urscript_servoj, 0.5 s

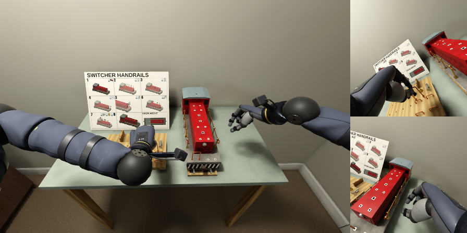R joints 71 71 -71 117 -111 50 -122, 535 -231 977, 5 42 -91, 100 0 5, 4, tips 15 32 125, 16 60 125, 6 43 74, -10 40 66, -21 39 59. L joints 93 30 -107 135 23 -100 114, 478 74 956, 41 -1 -91, -91 -11 -40, 0, tips 15 -41 124, 16 -55 126, 7 -44 66, -10 -42 59, -22 -41 53. Torso joints 656. Base. Camera 134 -2 1376, 76 -2 -65, -2 -100 0
servoj([1.2431, 1.2434, -1.2375, 2.0496, -1.9339, 0.8747, -2.1225]) # right
rq_move(243) # right
set_thumb([0.015, 0.032, 0.125]) # right
set_index([0.016, 0.060, 0.125]) # right
set_middle([0.006, 0.043, 0.074]) # right
set_ring([-0.010, 0.040, 0.066]) # right
set_little([-0.021, 0.039, 0.059]) # right
servoj([1.6148, 0.5285, -1.8734, 2.3567, 0.4053, -1.7444, 1.9933]) # left
rq_move(255) # left
set_thumb([0.015, -0.041, 0.124]) # left
set_index([0.016, -0.055, 0.126]) # left
set_middle([0.007, -0.044, 0.066]) # left
set_ring([-0.010, -0.042, 0.059]) # left
set_little([-0.022, -0.041, 0.053]) # left
set_torso([0.656])
set_base([0.000, 0.000, 0.0000])

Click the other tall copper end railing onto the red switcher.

servoj([1.2398, 1.2432, -1.2278, 2.0501, -1.9292, 0.8809, -2.1253]) # right
set_thumb([0.015, 0.032, 0.124]) # right
set_index([0.015, 0.060, 0.125]) # right
set_middle([0.006, 0.044, 0.074]) # right
set_ring([-0.010, 0.040, 0.067]) # right
servoj([1.6133, 0.1659, -1.8101, 2.2512, 0.5525, -1.9464, 2.1202]) # left
rq_move(254) # left
set_thumb([0.016, -0.048, 0.122]) # left
set_index([0.017, -0.048, 0.123]) # left
set_middle([0.007, -0.044, 0.067]) # left
set_ring([-0.010, -0.041, 0.059]) # left
set_little([-0.021, -0.041, 0.053]) # left
set_torso([0.654])
set_base([0.000, 0.000, -0.0001])
